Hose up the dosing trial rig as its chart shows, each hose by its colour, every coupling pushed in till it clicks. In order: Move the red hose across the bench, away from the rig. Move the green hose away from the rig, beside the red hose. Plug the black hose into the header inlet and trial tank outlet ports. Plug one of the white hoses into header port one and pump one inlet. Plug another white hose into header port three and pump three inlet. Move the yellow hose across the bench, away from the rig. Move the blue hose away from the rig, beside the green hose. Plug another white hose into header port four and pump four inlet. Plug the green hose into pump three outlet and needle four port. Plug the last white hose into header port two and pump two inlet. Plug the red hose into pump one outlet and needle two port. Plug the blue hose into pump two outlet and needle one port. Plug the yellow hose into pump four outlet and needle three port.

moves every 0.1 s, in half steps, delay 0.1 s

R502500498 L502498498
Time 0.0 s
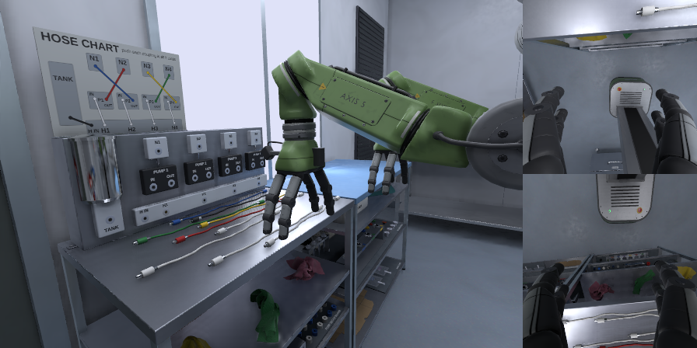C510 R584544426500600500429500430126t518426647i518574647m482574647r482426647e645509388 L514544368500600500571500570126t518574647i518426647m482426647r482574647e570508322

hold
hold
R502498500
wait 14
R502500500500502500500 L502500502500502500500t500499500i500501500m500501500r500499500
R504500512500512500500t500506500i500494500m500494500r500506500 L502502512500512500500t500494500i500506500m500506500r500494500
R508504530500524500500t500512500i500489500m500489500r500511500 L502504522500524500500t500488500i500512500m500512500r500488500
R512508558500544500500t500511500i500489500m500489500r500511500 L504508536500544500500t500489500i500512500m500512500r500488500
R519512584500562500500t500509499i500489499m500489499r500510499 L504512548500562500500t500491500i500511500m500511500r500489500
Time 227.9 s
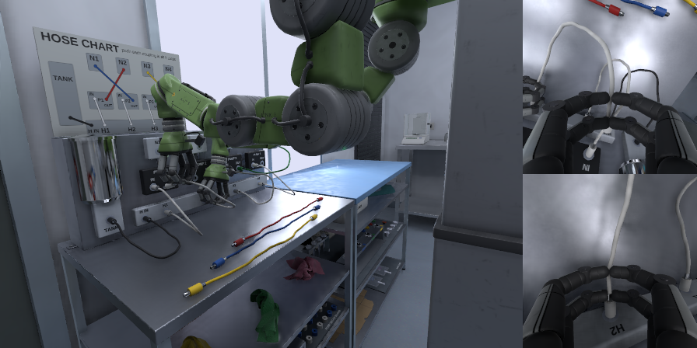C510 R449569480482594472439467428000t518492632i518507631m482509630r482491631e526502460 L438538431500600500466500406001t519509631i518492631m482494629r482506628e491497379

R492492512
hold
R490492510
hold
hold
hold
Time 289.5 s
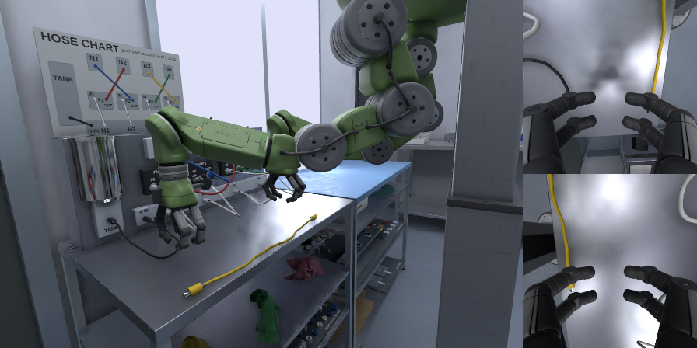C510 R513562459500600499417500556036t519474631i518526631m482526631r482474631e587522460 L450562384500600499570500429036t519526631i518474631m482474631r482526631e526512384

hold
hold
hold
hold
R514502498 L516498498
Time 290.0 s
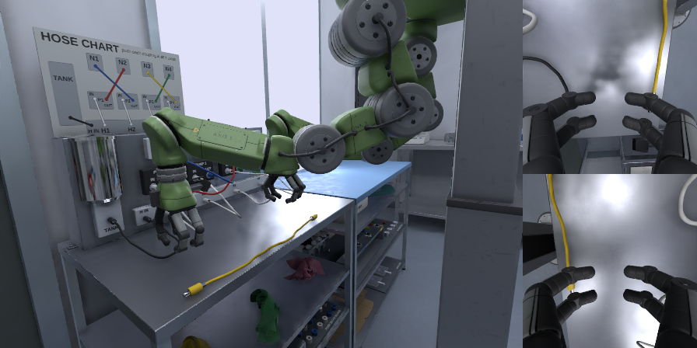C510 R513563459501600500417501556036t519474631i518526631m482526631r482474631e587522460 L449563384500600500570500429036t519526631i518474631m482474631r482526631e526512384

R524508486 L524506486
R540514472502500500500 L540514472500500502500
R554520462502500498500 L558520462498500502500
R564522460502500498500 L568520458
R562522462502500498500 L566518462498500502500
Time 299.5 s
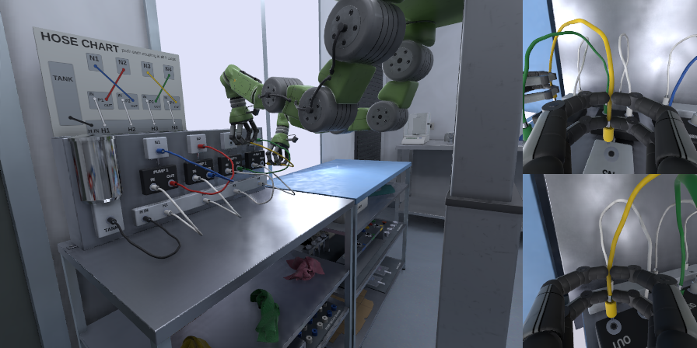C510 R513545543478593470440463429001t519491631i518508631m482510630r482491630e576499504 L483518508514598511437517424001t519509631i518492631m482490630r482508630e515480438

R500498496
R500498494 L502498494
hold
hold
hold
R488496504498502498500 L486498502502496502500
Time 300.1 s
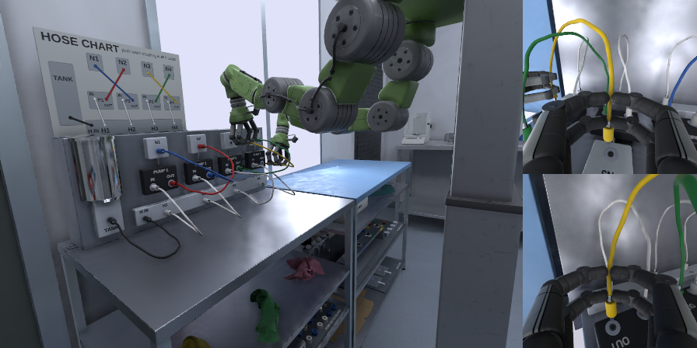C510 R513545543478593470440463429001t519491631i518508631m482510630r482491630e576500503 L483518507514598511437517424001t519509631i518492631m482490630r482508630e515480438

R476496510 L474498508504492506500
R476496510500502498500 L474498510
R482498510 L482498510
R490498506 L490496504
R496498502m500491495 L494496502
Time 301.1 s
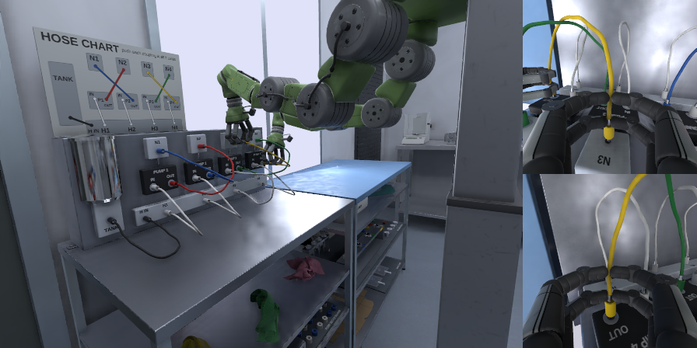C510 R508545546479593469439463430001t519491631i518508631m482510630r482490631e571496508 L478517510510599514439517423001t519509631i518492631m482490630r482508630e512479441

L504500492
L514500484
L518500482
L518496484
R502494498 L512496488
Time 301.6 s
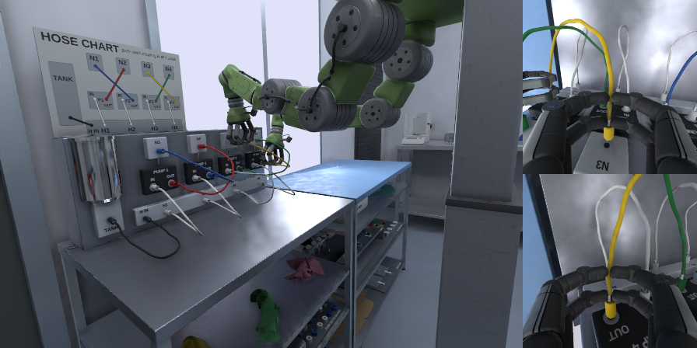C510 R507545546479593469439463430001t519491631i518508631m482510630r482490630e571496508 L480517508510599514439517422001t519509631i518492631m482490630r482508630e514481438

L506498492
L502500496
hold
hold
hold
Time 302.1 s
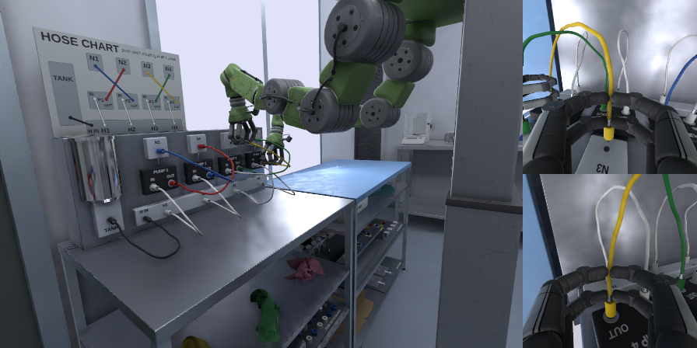C510 R507545547479593469439463430001t519491631i518508631m482510630r482490630e571496508 L481517507510599514439517423001t519509631i518492631m482490630r482508630e515481437

R494498502t500509494i500485491m500486492r500514492 L494496504502500502500t500491494i500515491m500513492r500487492
R490498506t500512492i500481487m500482488r500518488 L486494510t500488492i500519487m500517489r500483489
R492496506 L484496512502500502500
R494498506 L482500512
R492498506 L486500508t500488492
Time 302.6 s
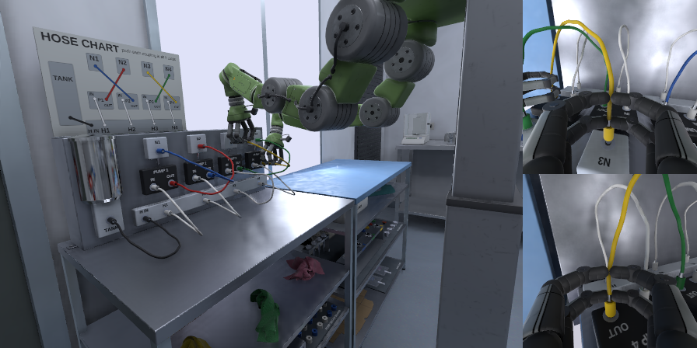C510 R507545547479593469438463431000t519491631i518508631m482509630r482491630e570496509 L480516509510599514439517423000t519508631i518492631m482491630r482508630e513480439

L490500504
hold
Lm500517489
R492498504
hold
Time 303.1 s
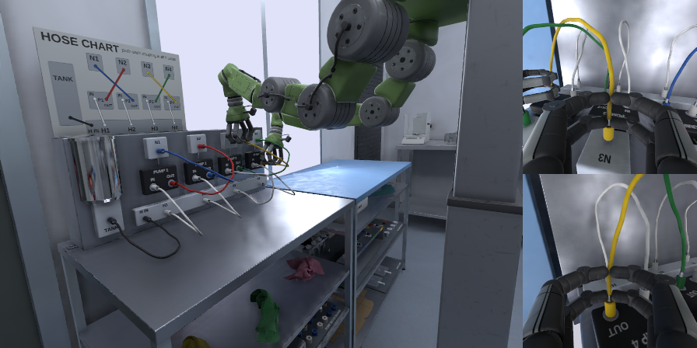C510 R506545547479593469439463430000t519491631i518508631m482509630r482491630e570495509 L478517510509598515439517423000t519508631i518492631m482490630r482508630e512480440

R494498504
hold
hold
hold
hold
L490498506
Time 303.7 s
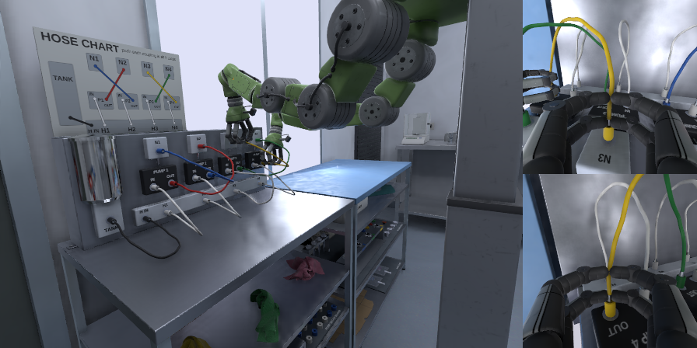C510 R506545547479593469439463430000t519491631i518508631m482509630r482491630e570495509 L478517510509598515439517423000t519508631i518492631m482490630r482508630e512480440

L488498508
hold
L486498506
hold
hold
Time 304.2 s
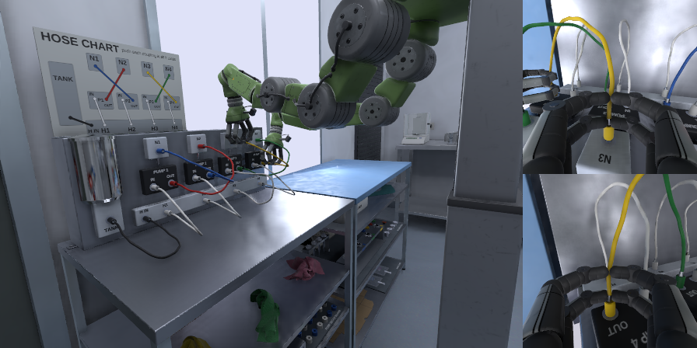C510 R506545547479593469439463430000t519491631i518508631m482508630r482491630e569495509 L478517510509598515439517423000t519508631i518492631m482490630r482508630e512480441

L502500494
L514502484
L520504482
L518498484
Rt500512492 L512498490
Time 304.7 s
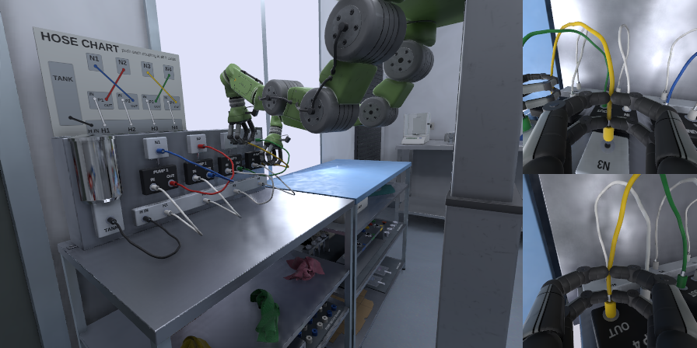C510 R506546547479593469438463431000t519491631i518508631m482509630r482491630e570495509 L480517508509598515439517423000t519508631i518492631m482490630r482508630e514481438

hold
L500500498
Ri500481487 Lr500483489
hold
hold
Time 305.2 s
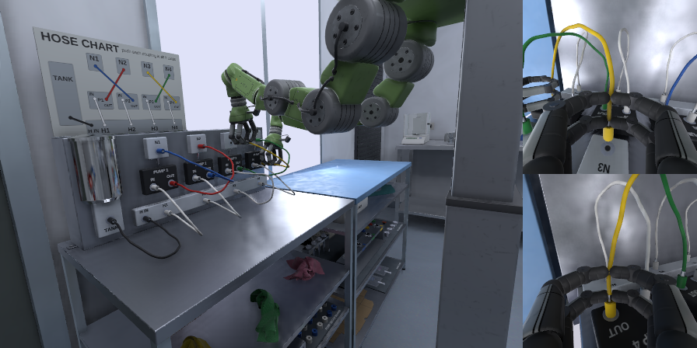C510 R506546547479593469438463430000t519491631i518508631m482508630r482491630e570495509 L481517507509598515439517423000t519508631i518492631m482490630r482508630e515482437

L498500498
L490500504498502498500
L482500510498502496500
L482500512
L484500510
L488498506500500500500
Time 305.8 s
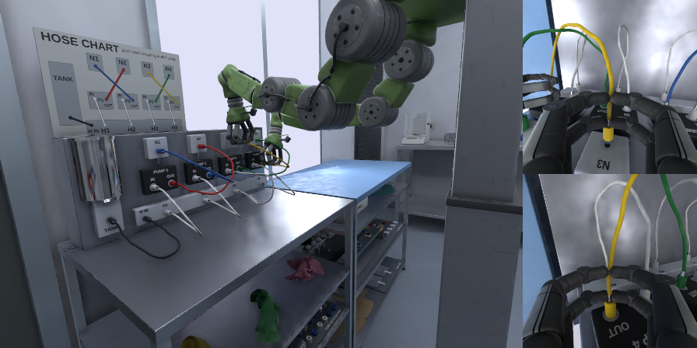C510 R506546547479593469438463430000t519491631i518508631m482509630r482491630e570495509 L479517509511598513438517423000t519508631i518492631m482490630r482508630e513479440

L492498502
hold
L498500500
hold
hold
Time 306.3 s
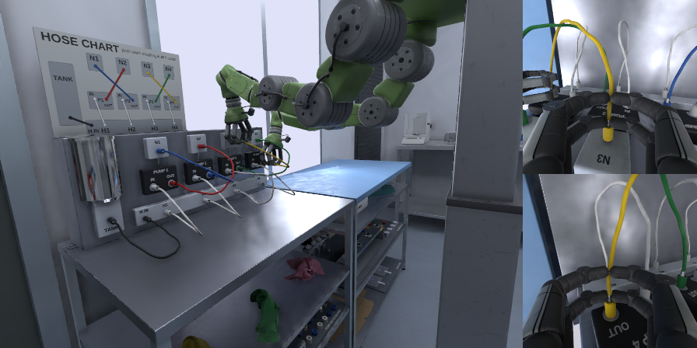C510 R506546547479593469439463430000t519491631i518508631m482508630r482491630e570495509 L477517511511598513438517423000t519508631i518492631m482490630r482508630e511478441

L492500504t500487491
L486498508
L486498508
Li500519487
hold
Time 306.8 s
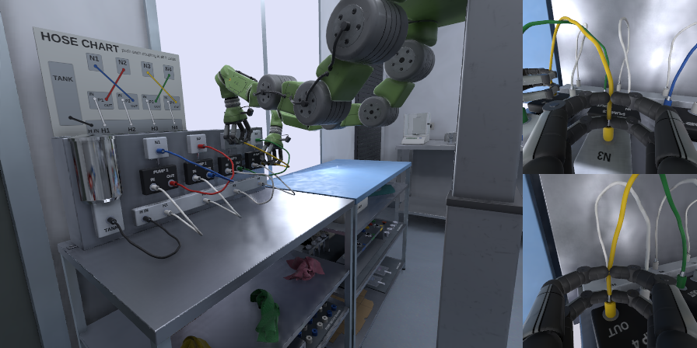C510 R506545547479593469439463430000t519491631i518508631m482508630r482491630e570495509 L476517512511598513438517423000t519508631i518492631m482490630r482508630e510477442

L494498502
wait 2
Rt500510493i500484489m500485490r500516490 Lt500490493i500516489m500515491r500485491
R498496502t500502496i500494494m500495495r500506495 L494498500t500498497i500505495m500506496r500496496
Rt500492500i500508499m500507500r500494500 L496498500t500508500i500493499m500494500r500508500
Rt500489500i500512500m500511500r500490500 Lt500512501i500488500m500490501r500512501
Rt500489501i500513501m500512501r500489501 Lt500512500i500487500m500488501r500513501
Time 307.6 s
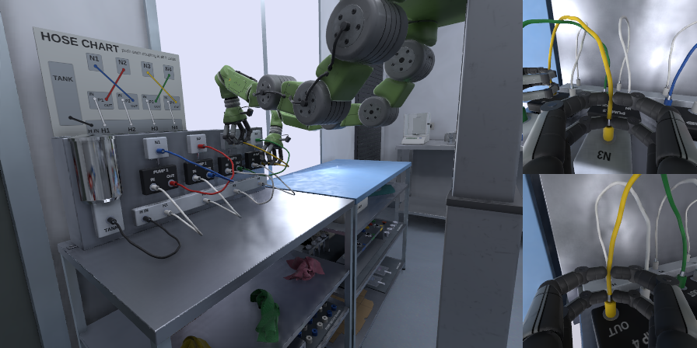C510 R506545547479593469439463430003t519489629i518509630m482510630r482489630e570495509 L476517512511598514438517423003t519510630i518491630m482490630r482509629e510477442

Rt500494501i500508501r500491501 Lt500506500i500492501m500489502r500508501
Rt500499500m500503500r500497500 Lt500501499m500489502r500503500
Lm500495501
Rm500499500r500501500 Lm500501500r500499500
R506496494i500499500r500501500 L506498492m500503500
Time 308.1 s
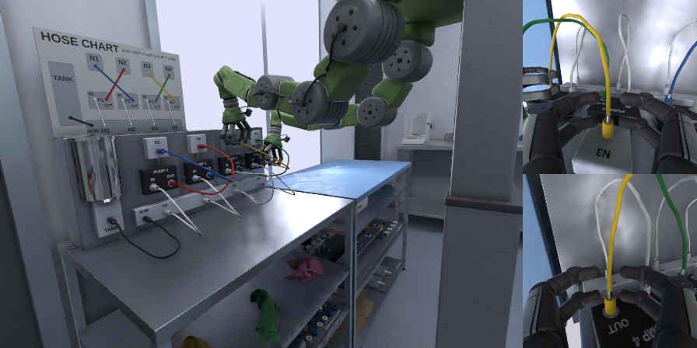C510 R505545548479593469439463430025t519480630i518521631m482521630r482479630e570495509 L475517513511598513439517423025t519520630i518480631m482477631r482521630e510477442

R508494492 L508492488
R510488494 L510484486
R516480498 L510476484
R526474500 L510470482
R544472502500500502500 L512470480502500502500
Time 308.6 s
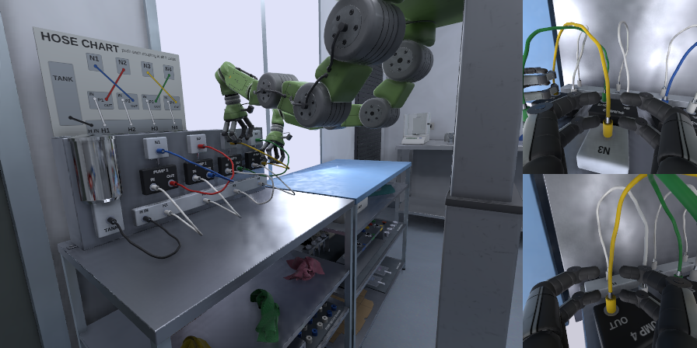C510 R508542548479593470439463430024t519480630i518520631m482520630r482480630e571495509 L477514510511598514439517423025t519520630i518480631m482480631r482520630e511476441

R562474498502500504500 L520482478504500506500
R572480488506500508500 L534490472506500514500t500506500i500494500m500494500r500506500
R574482476512500512500 L550496458512500524500
R574484466514498516500 L560498446516500530500m500495500
R572484460516498516500 L568500440516500532500i500498500
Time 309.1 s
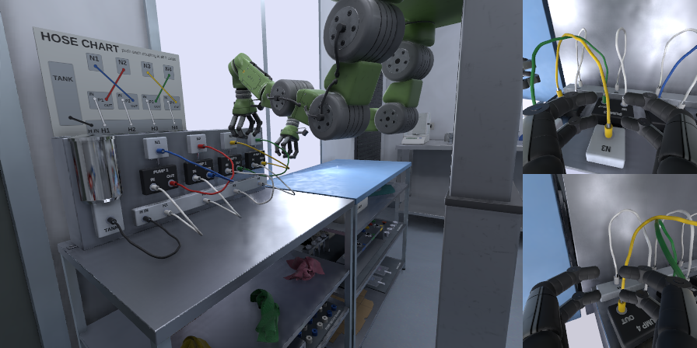C510 R525537546471593476441463428024t519480630i518520631m482520630r482480630e584499501 L485510503497598522436515424034t519525630i518475631m482475631r482524630e520482432

R572486458516500516500 L570504438516500532500
R564488462516500516500 L564506444516500530500
R536492478508498510500 L536502466508500518500
R510498492502498502500 L510502488
R508502494502500498500t500496500i500505500m500504500r500496500 L508510494498498502500t500503500i500497500m500497500r500504500
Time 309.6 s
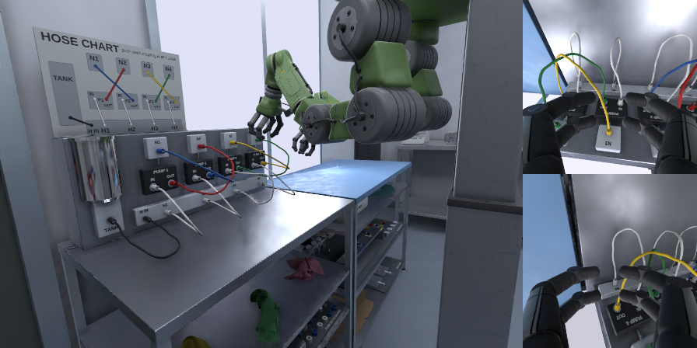C510 R540533537459590488447465423024t519480630i518520631m482520630r482480630e599508484 L499510490474590534434509426036t519526630i518474631m482474631r482526630e538501413

R538498474516504496500t500490500i500510500m500510500r500490500 L538526470500498510500t500507501i500493501m500493501r500507501
R560492452528508492500t500488501i500513501m500512501r500488501 L570540442500496514500t500506501
R544488438534512482500 L578552429496494506500t500504501r500504501
R508492444534512476500m500505501r500495501 L566560438490494498500t500501501r500502501
R472498468524510478500t500498501 L542552462488496496500
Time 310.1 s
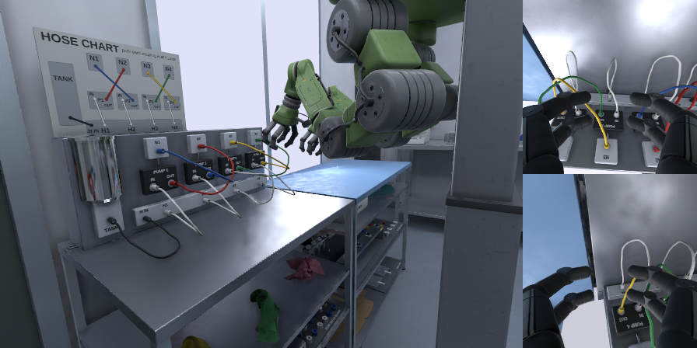C510 R548533530465594506440483422046t519469631i518531631m482531631r482469631e607512470 L510518481467589532435504424049t519533631i518468632m482468632r482532631e546509401

R458502488514506486500 L520536484492496496500
R496504508500500500500 L496506506498500498500
hold
R504498498500500500500
hold
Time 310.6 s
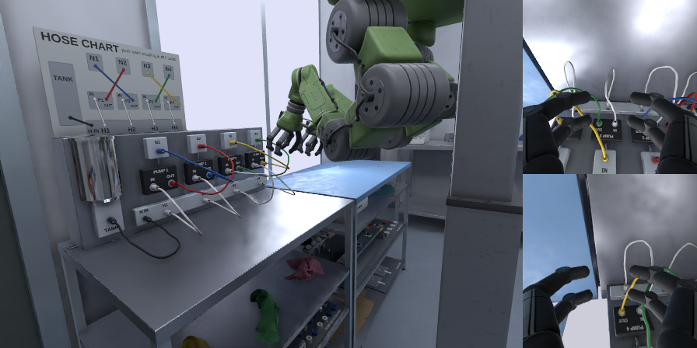C510 R547533528471595515437493423050t519467632i518533631m482533632r482467632e607512467 L513524478468590529436502423050t519533632i518467632m482467632r482533632e547510397

hold
R474500518 L500498498
R452502534 L500500500
R472500500506502494500e480508512 L508512494498498500500e500498500
R504502458510504490500 L516520488496498498500
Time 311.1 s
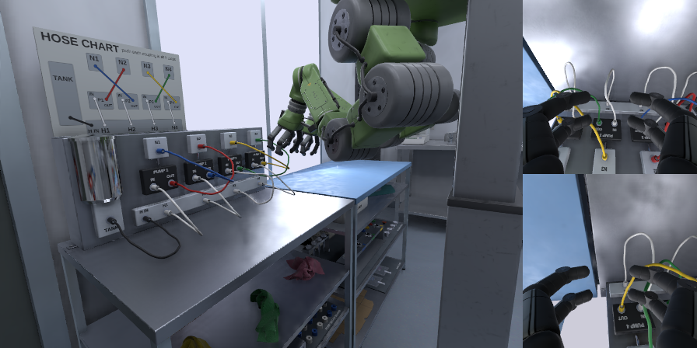C510 R541533532472595515437494423050t519467632i518533631m482533632r482467632e603512472 L514524477468590529437502423050t519533632i518467632m482467632r482533632e547510397

R514498458508504494500 L516512486
R510494480
hold
hold
L498502502
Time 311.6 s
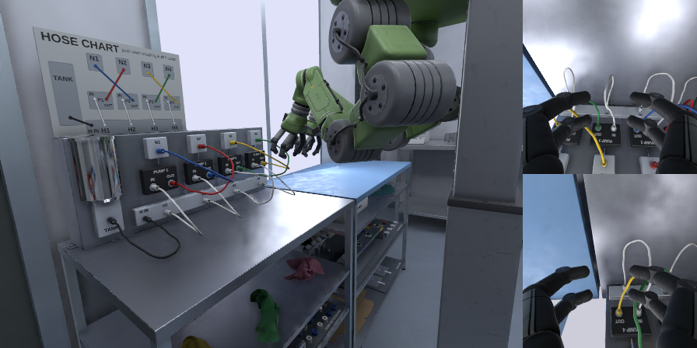C510 R543533525476595520435500424050t519467632i518533631m482533632r482467632e605514468 L517526475469591527437502422050t519533632i518467632m482467632r482533632e548511395

hold
R500500498
R500500498
hold
hold
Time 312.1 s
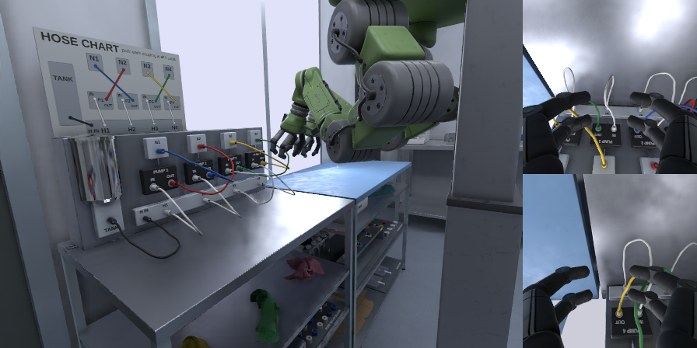C510 R543533526477595520435500424050t519467632i518533631m482533632r482467632e605514468 L516526476469591527437502422050t519533632i518467632m482467632r482533632e548511395

R502500500
hold
B497500500
B488500500
B473500500
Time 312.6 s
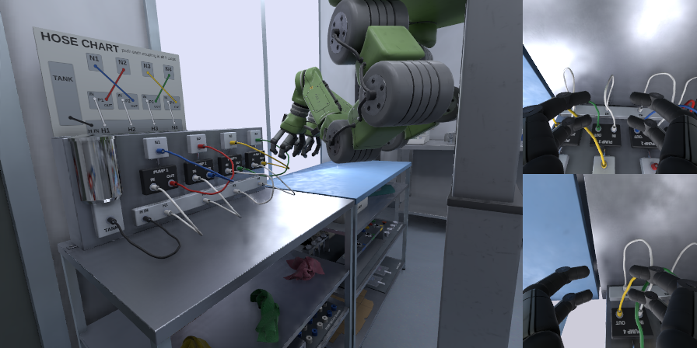C510 R543534526477595520435500424050t519467632i518533631m482533632r482467632e605514468 L517527475469591527437502422050t519533632i518467632m482467632r482533632e548511394

B459500500
B449500500
B445500500
B447500500
B455500500
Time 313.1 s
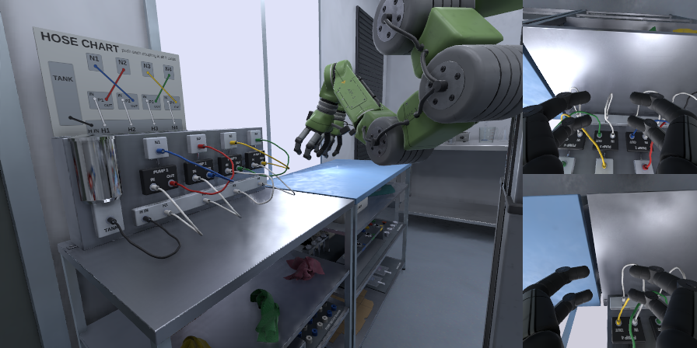C510 R564533509476595520435500424050t519467632i518533631m482533632r482467632e623514453 L537526458468591527437502422050t519533632i518467632m482467632r482533632e565511380

B467500500
B483500500
hold
hold
hold
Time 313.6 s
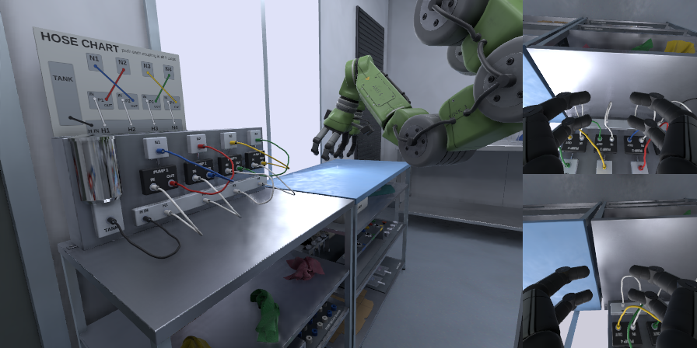C510 R572533502476595520435500424050t519467632i518533631m482533632r482467632e633514444 L546526451468591527437502422050t519533632i518467632m482467632r482533632e576511371

hold
hold
hold
hold
hold
